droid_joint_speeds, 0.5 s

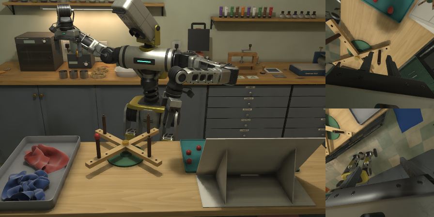R joints 15 113 26 115 -49 114 -144, 251 -353 408, 0 0 -100, 0 -100 0, 110. L joints 91 52 -82 96 -85 88 -15, 488 221 213, 11 -18 -98, 87 50 1, 38. Torso joints 469. Base. Camera 1553 485 761, -88 -23 -40, -26 97 1

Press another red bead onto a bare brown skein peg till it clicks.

[0.00, 0.00, 0.00, 0.00, 0.00, 0.00, 0.00, 0.00, -0.37, 0.41, -0.08, 0.12, -0.10, -0.32, -0.63, 0.66, 0.000, 0.000, 0.000, 0.000]
